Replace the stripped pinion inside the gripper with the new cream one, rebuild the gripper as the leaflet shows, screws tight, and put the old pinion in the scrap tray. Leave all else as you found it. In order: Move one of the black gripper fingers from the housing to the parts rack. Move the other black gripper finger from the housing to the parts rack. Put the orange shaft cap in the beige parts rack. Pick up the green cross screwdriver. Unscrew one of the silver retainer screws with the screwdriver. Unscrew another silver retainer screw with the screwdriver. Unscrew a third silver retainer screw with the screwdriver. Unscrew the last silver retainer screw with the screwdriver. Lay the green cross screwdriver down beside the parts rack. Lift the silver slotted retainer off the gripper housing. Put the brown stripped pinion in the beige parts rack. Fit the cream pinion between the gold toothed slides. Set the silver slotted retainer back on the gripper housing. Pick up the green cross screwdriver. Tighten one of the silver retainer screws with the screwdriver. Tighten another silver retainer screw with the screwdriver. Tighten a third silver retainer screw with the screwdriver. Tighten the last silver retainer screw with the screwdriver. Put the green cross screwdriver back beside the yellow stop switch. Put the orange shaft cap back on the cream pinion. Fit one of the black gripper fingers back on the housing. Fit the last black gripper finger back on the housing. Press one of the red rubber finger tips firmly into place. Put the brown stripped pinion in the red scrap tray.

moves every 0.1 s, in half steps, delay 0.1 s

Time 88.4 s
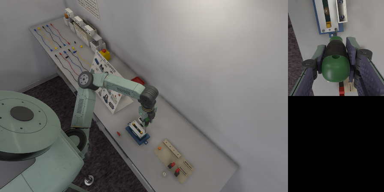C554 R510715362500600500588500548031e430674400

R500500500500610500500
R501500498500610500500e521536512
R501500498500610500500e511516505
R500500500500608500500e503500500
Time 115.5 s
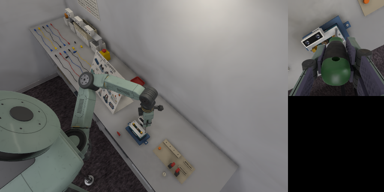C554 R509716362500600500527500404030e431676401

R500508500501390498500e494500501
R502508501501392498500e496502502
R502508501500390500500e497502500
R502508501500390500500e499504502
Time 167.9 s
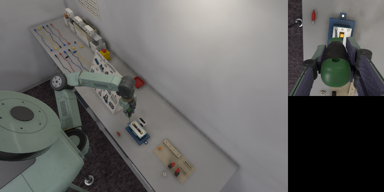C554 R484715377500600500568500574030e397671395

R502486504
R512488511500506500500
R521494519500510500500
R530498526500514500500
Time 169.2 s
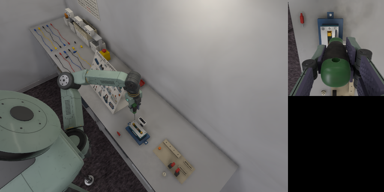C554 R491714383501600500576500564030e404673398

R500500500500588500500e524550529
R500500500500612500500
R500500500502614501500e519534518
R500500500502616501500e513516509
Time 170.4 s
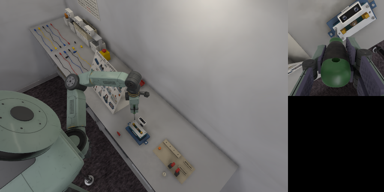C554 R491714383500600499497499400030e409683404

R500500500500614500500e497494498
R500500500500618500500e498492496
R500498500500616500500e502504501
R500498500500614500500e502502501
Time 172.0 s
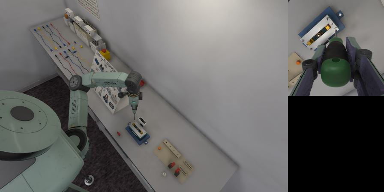C554 R491714383500600500500500600030e411688406

hold
R501510498
R501520496e494504501
R501520496e491498499
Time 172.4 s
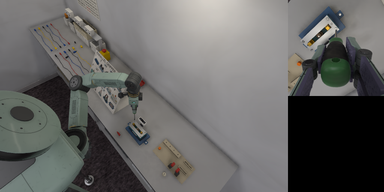C554 R491715383500600500501500600030e412689406

R501514498e489488495
R500512500e487486494
R500512500e487486494
Re491492496
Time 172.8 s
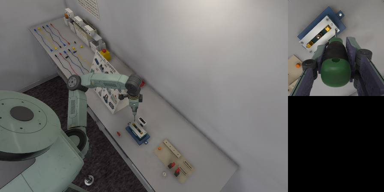C554 R491718383500600500500500600030e410687405

R500508500
hold
hold
R502508501500484500500
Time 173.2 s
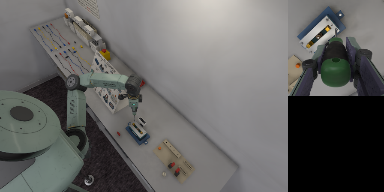C554 R491718383500600500500500600030e409686405

R500508503500464500500
R500508503500434500500
R499508502500406500500e477456477
R500508500500392500500e480452473
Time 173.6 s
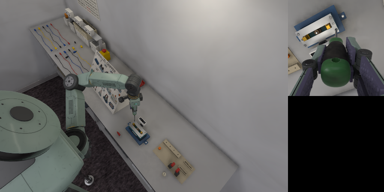C554 R491718383500600500467500595030e407683403

R500508500500390500500e489474485
R500508500499388502500e500500500
R500506500499390502500e500500500
R500506500499388502500e498498499
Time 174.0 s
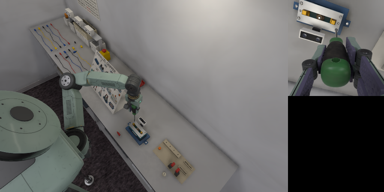C554 R491718383500600500410500543030e405677400

R500506500500390500500e499508504
R500506500498390499500e499502502
R500506500497390500500e498500499
R500506500497390500500e500506503
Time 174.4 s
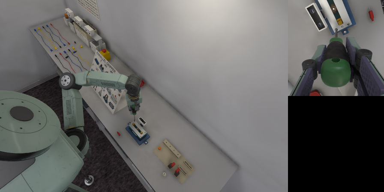C554 R491718383500600501406501465030e405676400

R500506500498392499500e499504502
R500506500498390499500e499502502
R500506500498390499500e502508504
R501506498498390499500e503514507
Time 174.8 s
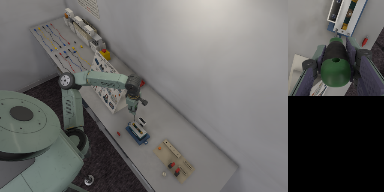C554 R491718383500600501458501409030e404676400

R501506498498388499500e499504502
R501506498498388499500e499504502
R500506500498390499500e499508504
R502506501498388499500e497502500
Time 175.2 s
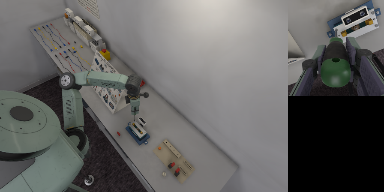C554 R491718383500600501536501407030e405676400

R502506501498390499500e497504500
R501506498498390499500e499510504
R501506498501388498500e496500499
R503506500501390498500e497502500
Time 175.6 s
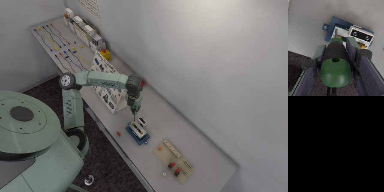C554 R491718383500600500591500460030e405677400

R502508501498388499500e498508503
R502508501498390499500e496500499
R502508501501388498500e494502501
R500508500501388498500e493490493
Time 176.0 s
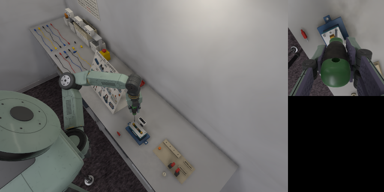C554 R491718383500600500593500537030e405676400

R502506501500398500500e487470481
R502500501500432500500
R503492500500478500500
R503492500500538500500
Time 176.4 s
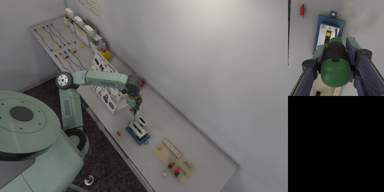C554 R491718383500600500557500582030e403671397

R502494501500584500500
R500498500500606500500
R500500500500610500500
R500500500500610500500
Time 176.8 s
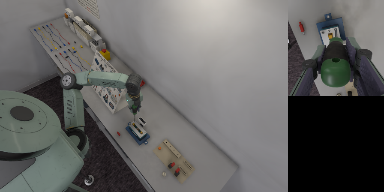C554 R492717383500600500593500536030e406677401

R500500500500608500500e512528514
R500500500500610500500e507514507
R498500499500612500500e500500500
R500500500500610500500e500504503
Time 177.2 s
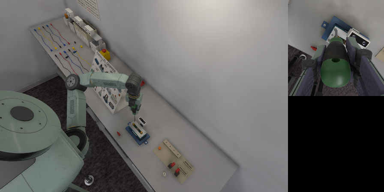C554 R492717383500600500591500460030e409684404

R500500500500610500500e500502500
R500500500500608500500e497494498
R500500500500612500500e498498499
R500498500500608500500e502502501
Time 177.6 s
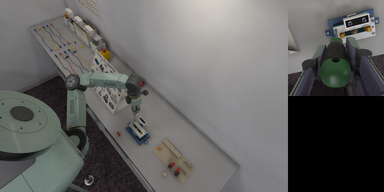C554 R492717383500600500535500406030e409684404

R500500500500610500500e497496498
R500500500500610500500e500500500
R500500500500610500500e500500500
R500500500500610500500e500502500
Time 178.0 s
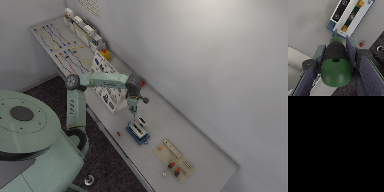C554 R492717383500600500458500409030e409684404

R500500500500610500500e500500500
R500498500500610500500e500500500
R500498500500610500500e498496499
R500500500500610500500e503506502
